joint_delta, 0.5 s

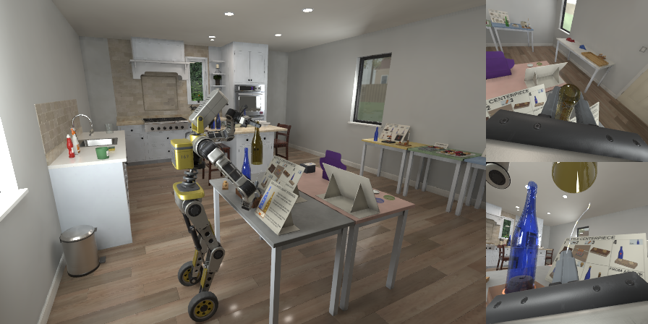R joints 39 39 -100 85 -113 -70 -38, 428 -79 161, 66 61 44, 55 -79 27, 0. L joints 88 9 -49 115 45 -88 -131, 433 -88 567, 72 -60 -34, -64 -77 0, 28. Torso joints 446. Base. Camera -366 -1578 777, 40 88 -26, 91 -42 0

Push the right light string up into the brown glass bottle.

R501514506545509518472500 L485492477480474529496473
